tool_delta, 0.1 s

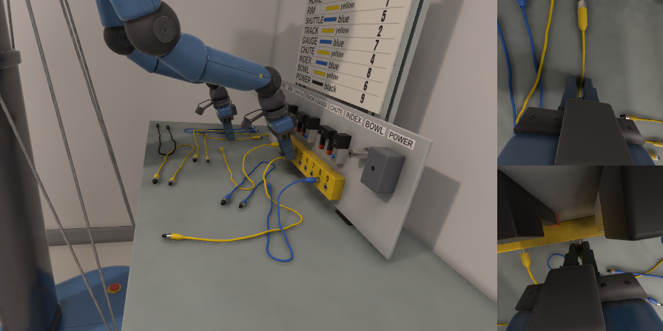R 151 292 830, 42 90 11, 26 0 -97, 13. L -31 346 1122, 33 94 9, 25 0 -97, 17. Base. Camera 362, 4 38 92, 99 -12 0

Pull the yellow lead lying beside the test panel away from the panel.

R499500498500500500487 L500500500500500500503 B500500500
